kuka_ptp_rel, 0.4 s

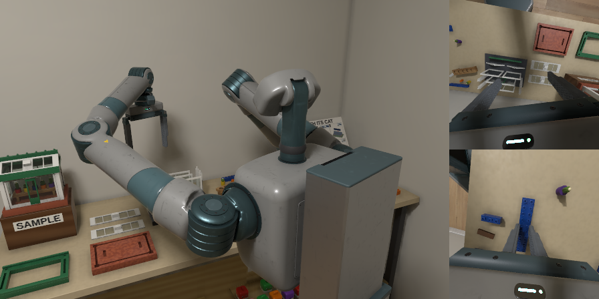R joints 121 -11 140 135 -84 -39 -16, 400 -385 819, 0 0 -100, 99 -13 0, 25. L joints 105 17 -76 72 98 -111 59, 668 83 1123, 0 0 -100, 0 100 0, 128. Torso joints 629. Base. Camera -455 619 1561, 73 -59 -35, -63 -78 -2

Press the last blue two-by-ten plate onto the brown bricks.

R: PTP_REL {A1 4.36, A2 0.29, A3 -3.48, A4 0.56, A5 -8.41, A6 -0.75, A7 5.97}
R: GRIP(0.2)
L: PTP_REL {A1 0.02, A2 0.02, A3 0.02, A4 0.12, A5 0.03, A6 -0.01, A7 0.11}
